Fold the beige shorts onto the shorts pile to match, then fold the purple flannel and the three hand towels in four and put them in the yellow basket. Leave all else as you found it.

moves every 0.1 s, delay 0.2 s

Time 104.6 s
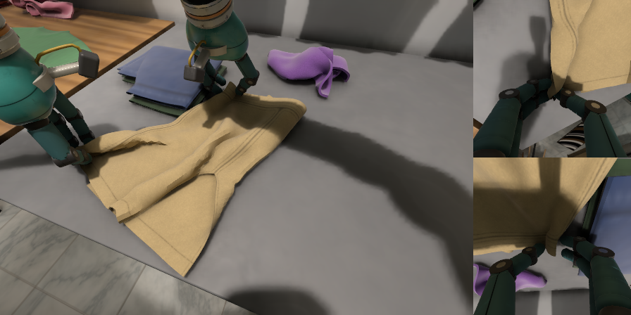C552 R494558339513593535407500536022t500481645i512519646m488521646e541479275 L440561299500600500549500413000t500508643i512492645m488491646e369486281 E520552

Rt500503499i500498500m500499500
Rt500501500i500499500m500498500
Rt500504500i500495500m500495500
hold
Rt500501500i500499500m500499500
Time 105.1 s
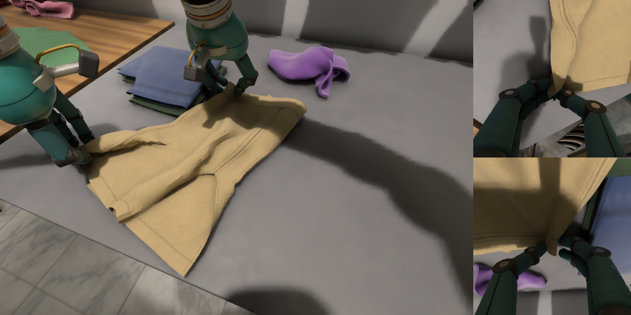C552 R494558339513593535407500536016t500484645i512516646m488517646e541479275 L440561299500600500549500413000t500508643i512492645m488491646e369486281 E520552

Rt500504499i500497499m500497499
Rt500508497i500495498m500495498
Rt500510496i500493497m500493497
Ri500494498m500494498
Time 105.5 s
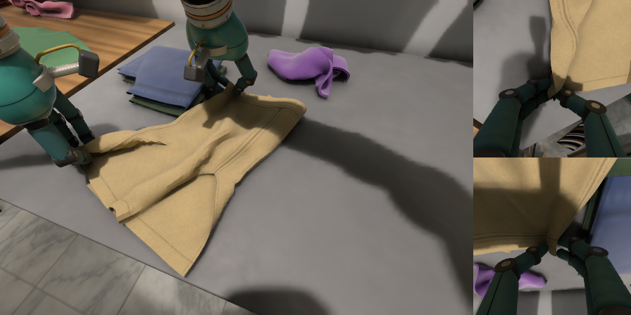C552 R494558339513593535407500536009t500487645i512513646m488513646e541479275 L440561299500600500549500413000t500508643i512492645m488491646e369486281 E520552

Rt500505498
hold
Ri500496499
Rm500497499
hold
Rt500505498
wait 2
R501497500 L501498500
R502492501m500496499 L503492499500499500500
R504486502 L506485498500497500500
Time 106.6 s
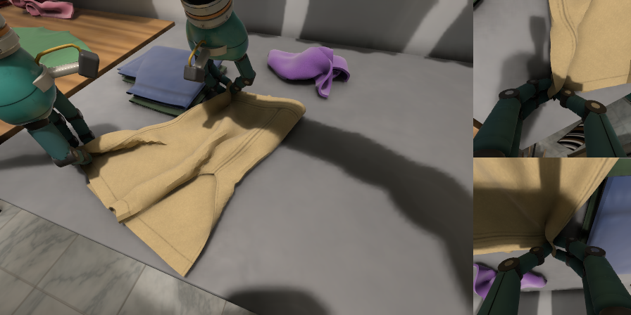C552 R494558339513593535407499536000t500492643i512509645m488509645e541479275 L440561299500600500549500413000t500508643i512492645m488491646e369486281 E520552

R505483501500499500500 L508480497500496500500
R507480501 L510476497500495500500
R508479501 L512475496500495500500
R510481502i500495499 L513475496500495500500
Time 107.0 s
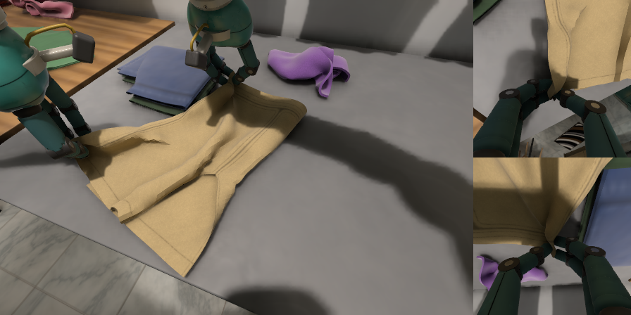C552 R496553340513593535407499536000t500492643i512509645m488509645e544476275 L442555299500600500552500415000t500508643i512492645m488491646e370484282 E520552

R511482503 L514475495500494500500
R512483502499500499500e509486500 L516475494500494500500
R512484501t500506498 L517475494500494500500
R513485501499500500500 L518476494500495500500
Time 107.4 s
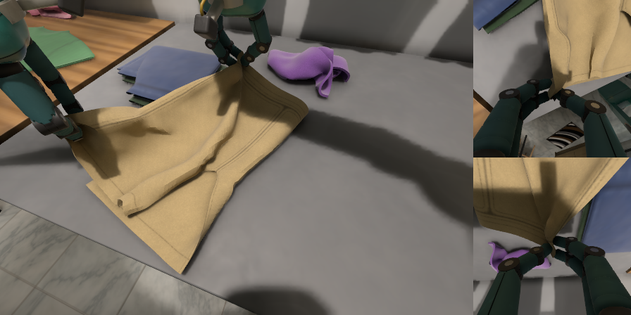C552 R500544340513593535406499535000t500492644i512509646m488509645e550470276 L448544297500600500559500420000t500508643i512492645m488491646e373483287 E520552

R515487501m500496499 L520477493499495500500
R515487502499500501500i500495498 L521478493499494500500
R515488502 L521479493500494501500e527496523
R516489501499500500500 L522481493500494501500e528485524
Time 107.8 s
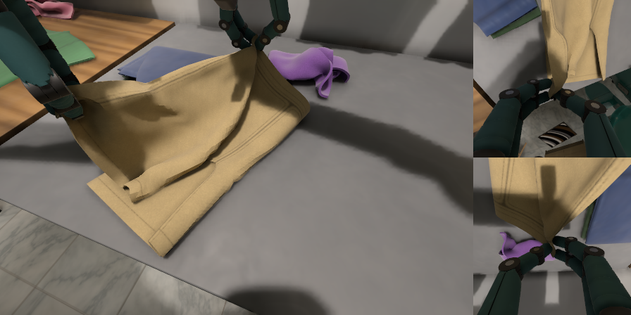C552 R505538341513593534407500536000t500492644i512509646m488509645e555466276 L455534294500600501565500424000t500508643i512492645m488491646e382484294 E520552

R517489501499500500500t500507497m500495498 L523482493500494500500e527481523
R516490501499500500500 L524485492500495499500e528484520
R516492500 L525488491499495500500e529485519
R516491500499500501500 L525487492499495500500e532488517
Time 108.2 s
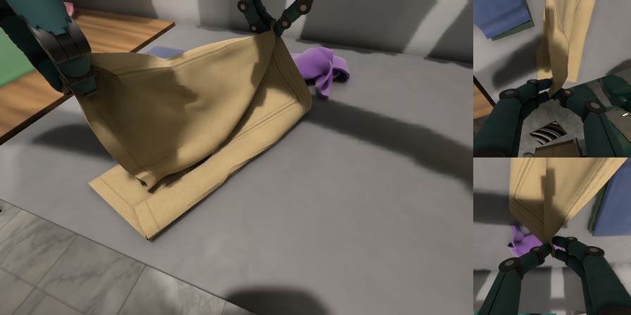C552 R513532341513594533407500535000t500492644i512509646m488509645e562462275 L466524291500600501573501432000t500508643i512492645m488491646e394480305 E520552

R517493499i500494498 L526488491500495500500e533487515
R517494499498500500500 L527490491500495500500e534485514
R517491500 L528489491500495499500e535489511
R517494499 L528491490499495499500e536491509
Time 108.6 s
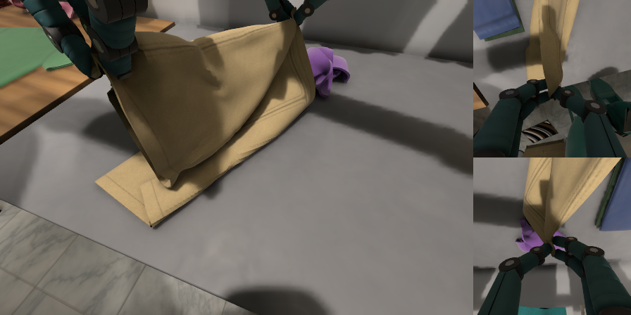C552 R520529341512594532406500535000t500492644i512509646m488508645e568460273 L477519286500600500578501437000t500508643i512492645m488491646e408474312 E520552

R517495499499500501500 L528492490500496500500e535484507
R517496499 L529495490500496500500e535486505
R516497498499500500500 L529497490500495499500
R515501496 L527500490500495499500
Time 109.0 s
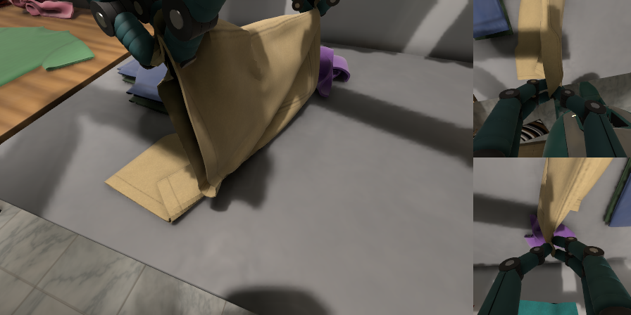C552 R528526341511595530406500535000t500492644i512509646m488508645e574458272 L489514282500600500582500443000t500508643i512492645m488491646e424467317 E520552

R515500496499500500500 L527500490500496500500
R515501496498500501500 L528501489500497500500
R515502496498500501500 L529502489500497499500
R514503496498500501500 L528504489500497499500
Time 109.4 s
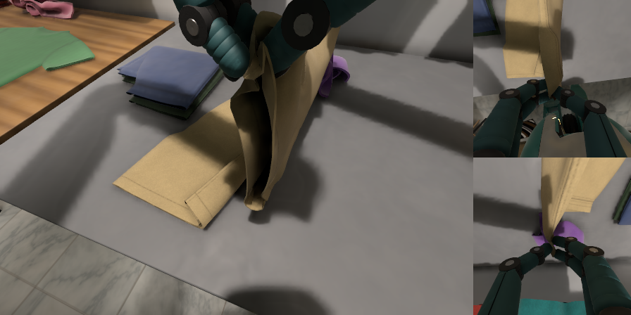C552 R534525339511595529406500535000t500492644i512508646m488508645e579458269 L502514278500600500586500449000t500508643i512492645m488491646e440466317 E520552

R514503496 L528505489500497500500
R514504496498500500500 L528505489500497500500
R514504495 L528506489500496500500
R514504495498500501500e510499494 L527506489500496499500
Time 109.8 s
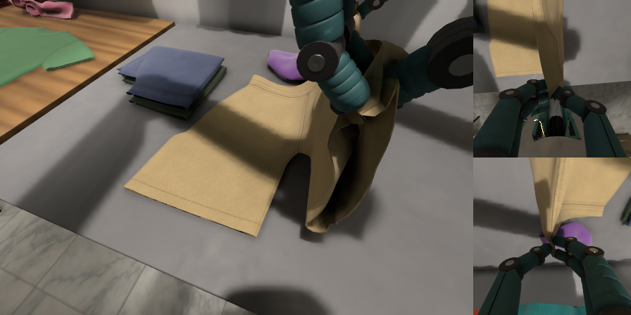C552 R541526337510596526406500535000t500492644i512508646m488508645e584459267 L515515273500600500588500453000t500507643i512492645m488491646e454467315 E520552

R514505496e510499494 L527506489500497499500
R515505496498500501500 L526507489500497500500
R515506495497500501500 L526508490
R515507495 L527510490500498499500
